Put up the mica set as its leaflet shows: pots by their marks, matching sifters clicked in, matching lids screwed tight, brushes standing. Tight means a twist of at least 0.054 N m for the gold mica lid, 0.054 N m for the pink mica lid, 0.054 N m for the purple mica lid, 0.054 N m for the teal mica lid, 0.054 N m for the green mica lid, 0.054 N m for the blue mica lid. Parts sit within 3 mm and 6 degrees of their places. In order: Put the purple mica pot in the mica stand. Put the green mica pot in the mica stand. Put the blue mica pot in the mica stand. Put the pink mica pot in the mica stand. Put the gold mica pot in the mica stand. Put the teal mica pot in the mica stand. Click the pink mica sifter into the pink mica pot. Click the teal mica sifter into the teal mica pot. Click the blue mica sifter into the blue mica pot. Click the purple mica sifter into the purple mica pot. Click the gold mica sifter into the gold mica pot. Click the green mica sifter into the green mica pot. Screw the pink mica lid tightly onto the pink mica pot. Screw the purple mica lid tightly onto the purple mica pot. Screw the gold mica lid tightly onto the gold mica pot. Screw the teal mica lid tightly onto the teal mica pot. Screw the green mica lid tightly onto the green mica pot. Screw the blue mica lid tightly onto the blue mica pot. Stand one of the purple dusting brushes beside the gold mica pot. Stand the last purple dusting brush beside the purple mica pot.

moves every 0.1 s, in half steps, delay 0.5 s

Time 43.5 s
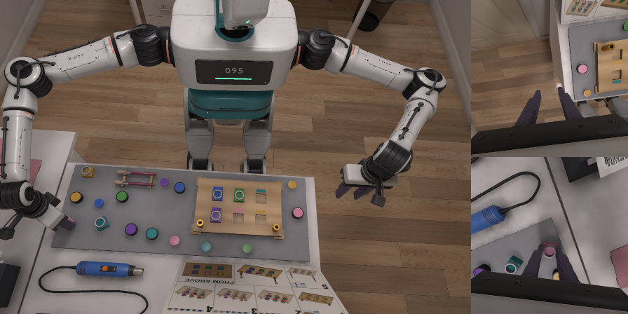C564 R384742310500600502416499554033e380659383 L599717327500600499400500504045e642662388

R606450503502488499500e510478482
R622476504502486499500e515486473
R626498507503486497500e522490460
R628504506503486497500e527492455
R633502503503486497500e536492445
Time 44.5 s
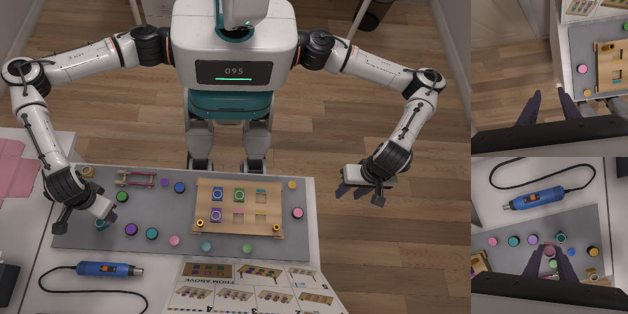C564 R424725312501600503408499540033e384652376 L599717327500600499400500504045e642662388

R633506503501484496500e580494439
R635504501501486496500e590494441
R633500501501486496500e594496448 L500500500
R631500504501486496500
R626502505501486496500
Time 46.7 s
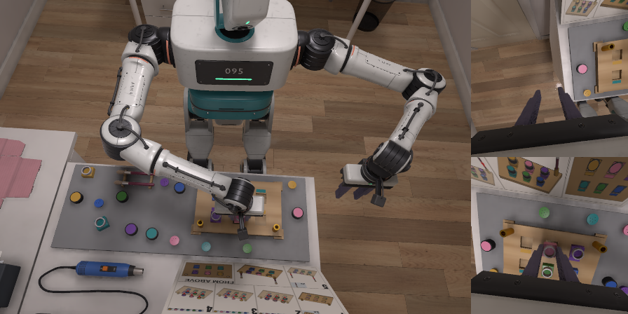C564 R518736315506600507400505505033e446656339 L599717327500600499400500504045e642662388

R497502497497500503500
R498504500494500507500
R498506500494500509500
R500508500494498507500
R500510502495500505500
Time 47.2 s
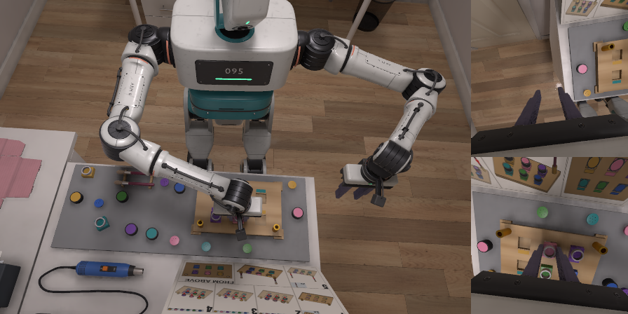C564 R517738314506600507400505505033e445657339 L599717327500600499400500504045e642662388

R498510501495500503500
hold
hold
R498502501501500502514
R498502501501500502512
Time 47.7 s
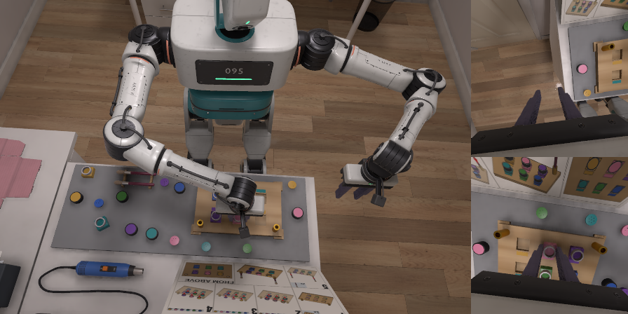C564 R517739315501600502400501504033e448656339 L599717327500600499400500504045e642662388

hold
hold
R502498500
R500488500
R500474500
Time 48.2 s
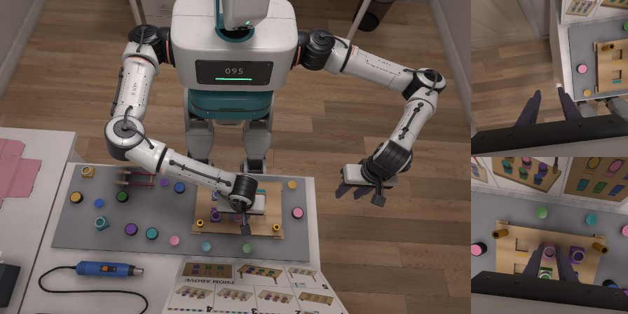C564 R517740315500600501400500504033e448656339 L599717327500600499400500504045e642662388

R498462500e493476503
R494458501500500500504e489472504
R478472505e479478503
R460490513
R429496522
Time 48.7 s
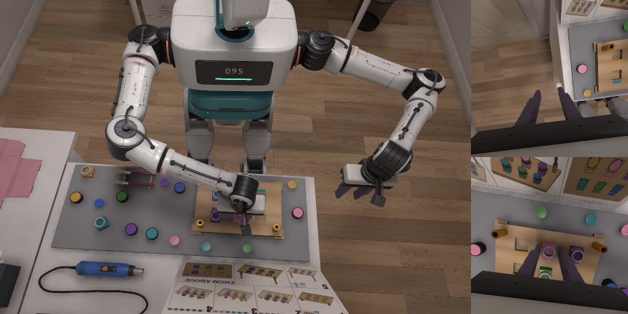C564 R517738315499600501400499504045e448655339 L599717327500600499400500504045e642662388

R400496530
R383498536e383488532
R376502536e381492544
R374502536e387496553
R376502538e393500563
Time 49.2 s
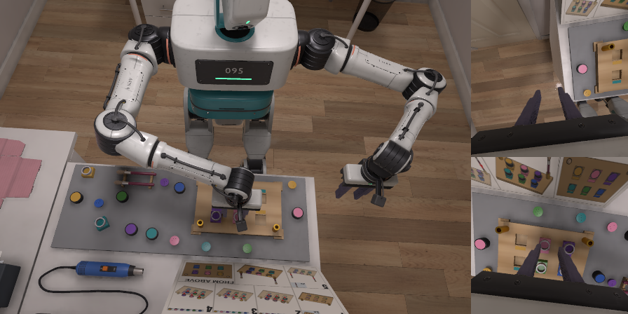C564 R510731317499600501400499504049e438650340 L599717327500600499400500504045e642662388

R378496537e392504575
R378494537e400506585
R375496540e405508599
R372500544e413520609
R373502542e423524617
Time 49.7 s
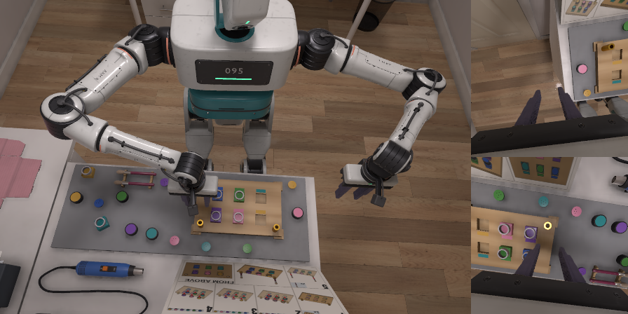C564 R478731326500600501400500504049e406648353 L599717327500600499400500504045e642662388

R374504538
R372504536
R368502539
R366500538
R370498537
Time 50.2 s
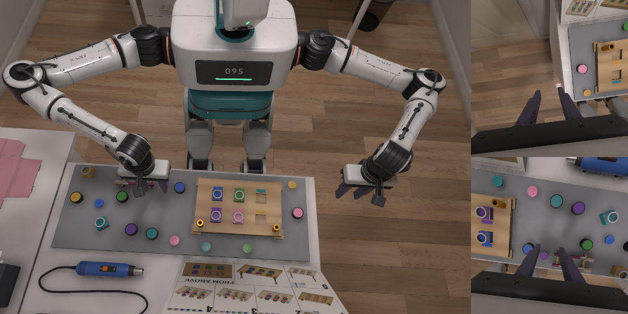C564 R445730337500600501400500504049e381652382 L599717327500600499400500504045e642662388

R383502536
R400506532
R429512522
R456516510e503512521
R479520503
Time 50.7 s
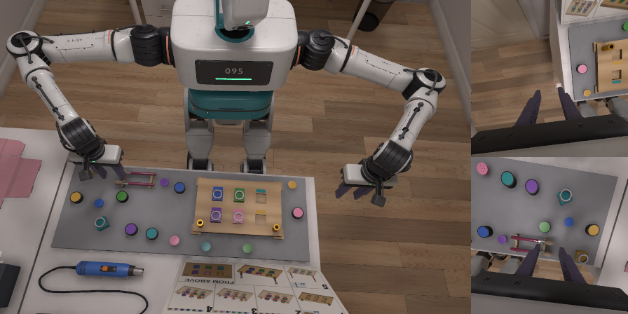C564 R410730348500600501400500504049e372663415 L599717327500600499400500504045e642662388

R494520501
R498514500
hold
hold
hold
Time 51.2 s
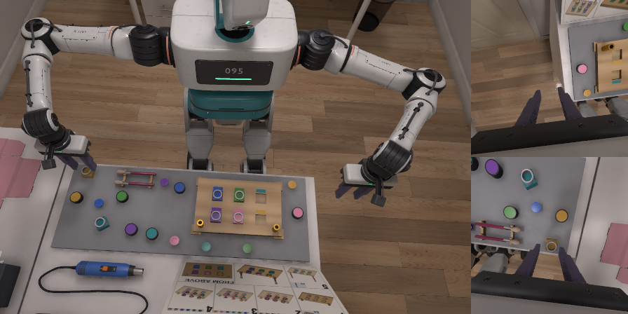C564 R391733354500600501400500504049e373667426 L599717327500600499400500504045e642662388

hold
R502504499500498500500
R502510499500496500500
R500522498500496500500
R500530498
R500524498500498500500
R500514498500498500475
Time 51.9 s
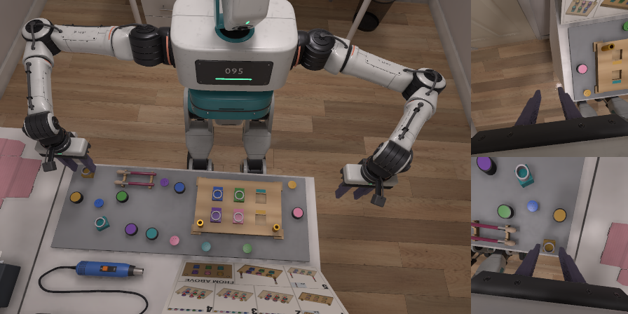C564 R390736354499600501400499504049e373666426 L599717327500600499400500504045e642662388

R500508500
hold
hold
R500500500500502500500
hold
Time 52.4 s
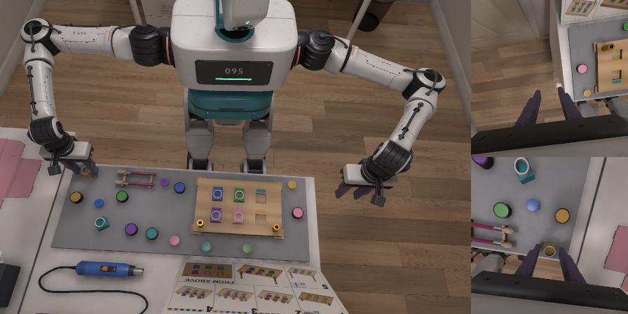C564 R391741353499600502400499501049e373666425 L599717327500600499400500504045e642662388

hold
hold
hold
R500488500
R505472497
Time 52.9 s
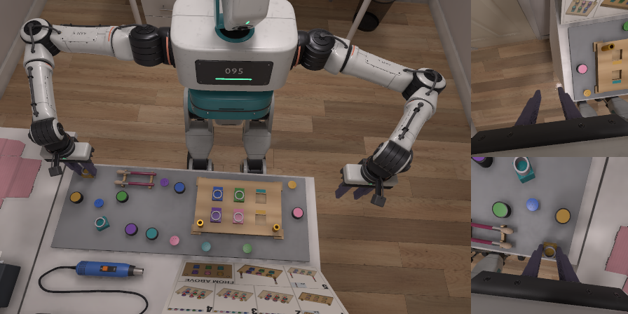C564 R391742353499600501400499502033e373666425 L599717327500600499400500504045e642662388

R520450492
R540436487
R573444480499500498500
R603464473
R618484468
R623496465499500498500
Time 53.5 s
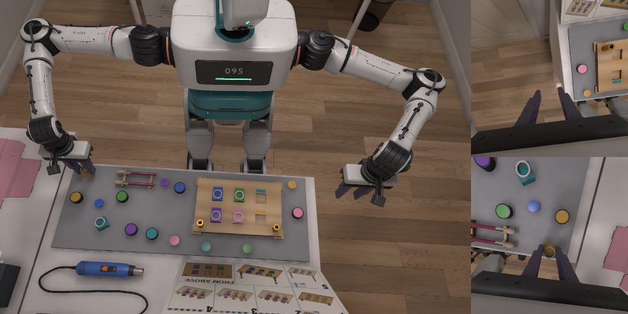C564 R392738353499600501400499502033e373666425 L599717327500600499400500504045e642662388

R626500462e522460388
R629500461e532454380
R628500462497502497500e544458383
R628502464497502495500e558468386
R626502464e569472391
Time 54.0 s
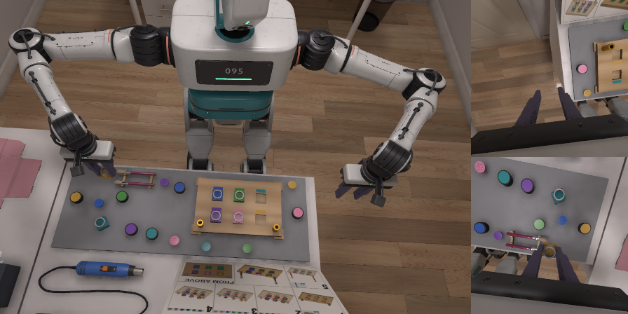C564 R416727346499600501400499502033e372661410 L599717327500600499400500504045e642662388

R626504464499500496500e578480397
R626504464497500495500e588486406
R626506464e599490412
R626506464e600496423
R628502462497502495500e608500433
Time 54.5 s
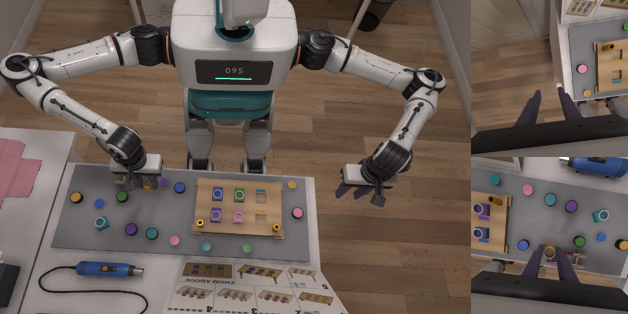C564 R454728335501600499400501503033e388649372 L599717327500600499400500504045e642662388

R630498465e612500444
R632496465495500497500e613504455
R630498465e615508466
R626500464497500495500e617508476
R621502465497502495500
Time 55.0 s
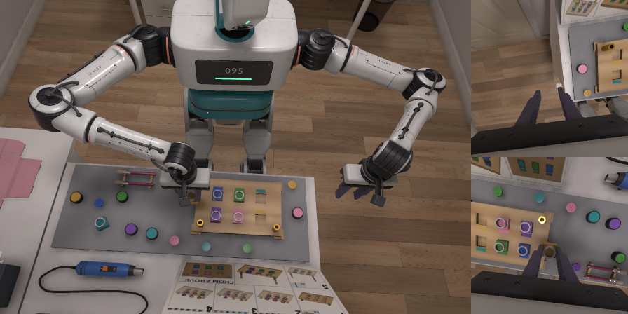C564 R484729327502600498400502503033e409646352 L599717327500600499400500504045e642662388

R615506468
R586516475497500497500
R556526482
R526530488
R508528494
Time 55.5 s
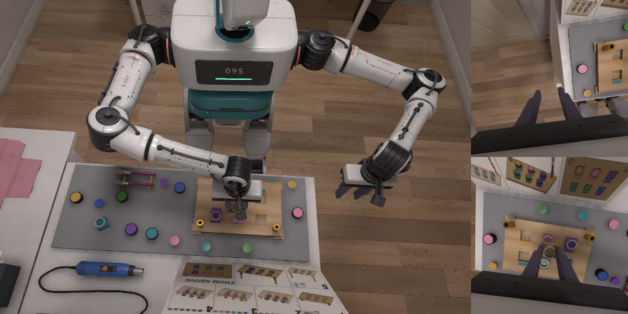C564 R522729317504600496400504504033e447648340 L599717327500600499400500504045e642662388

R501518496
hold
hold
R498500500
hold
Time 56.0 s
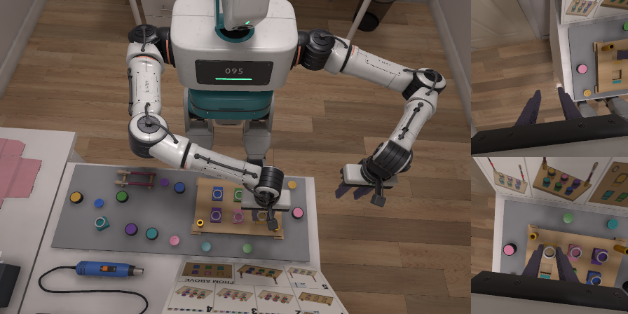C564 R536735314505600495400505504033e461654340 L599717327500600499400500504045e642662388

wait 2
R500504500
R501506502
R501508502
R500506500
R498504501
R495504505
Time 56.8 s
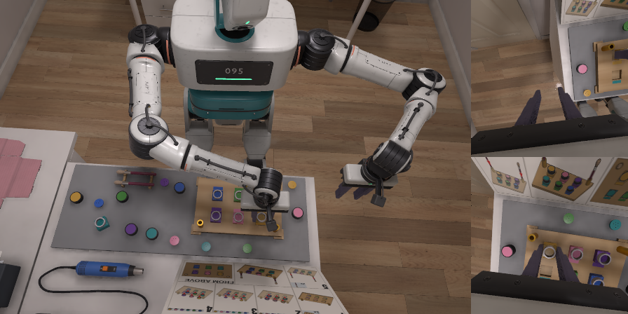C564 R535736313505600495400505504033e461655340 L599717327500600499400500504045e642662388

R497504505501500502500
R497504503505500505500
R500508502508500508500
R500512502508500508500
R500514500507500506500
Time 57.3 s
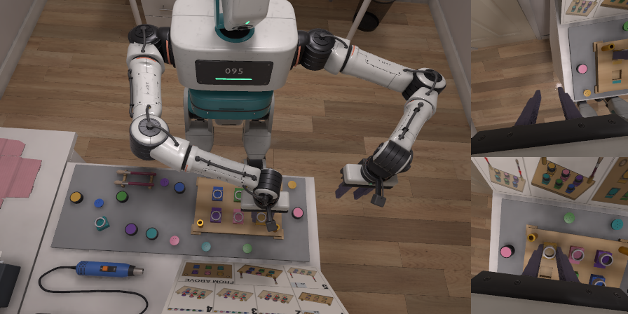C564 R535737314505600495400505504033e461656340 L599717327500600499400500504045e642662388

R500512500
hold
hold
R500502500500500502515
R500502500502500500512
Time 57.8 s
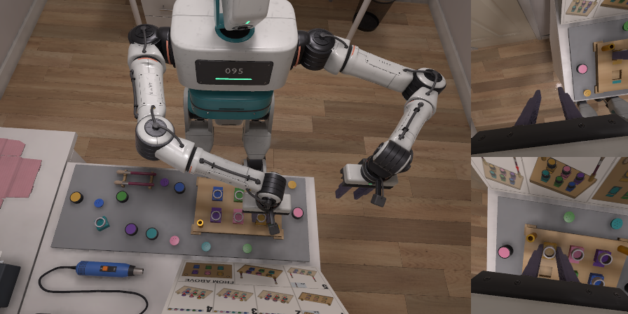C564 R535739314500600500400500504033e466658340 L599717327500600499400500504045e642662388

hold
R500500500500500500500
R500498500
R500488500e498484501
R500474500
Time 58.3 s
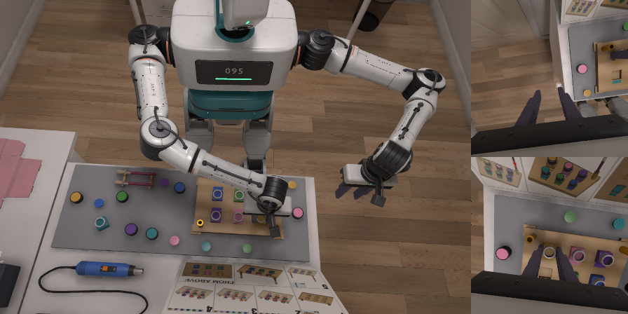C564 R535740314499600501400499504035e467659340 L599717327500600499400500504045e642662388

R500452500
R496440501500500500504
R480454499500498500500
R457478498500494500500
R424494492500490500500
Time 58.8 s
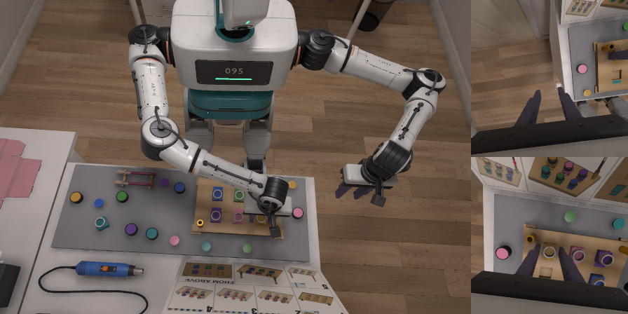C564 R535738314499600501400499504045e467656340 L599717327500600499400500504045e642662388

R395500492502488500500e402486495
R376504493502486500500
R369504496500484500500
R371506498502484500500
R375504499501484502500e397496529
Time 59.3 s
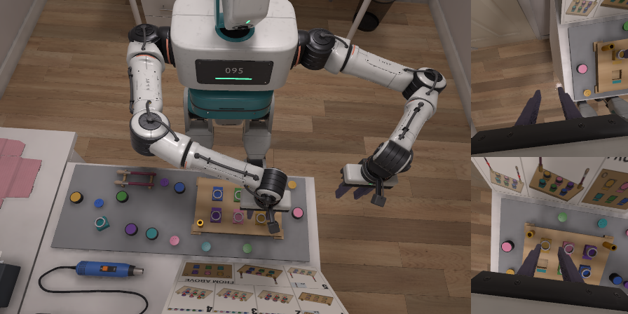C564 R531728314499600501400499502049e461651340 L599717327500600499400500504045e642662388

R372502501501484502500e399496538
R368496502501484502500e396500547
R369494500500484502500e403498555
R371494498500484502500e412500559
R371496496501484502500e425506558
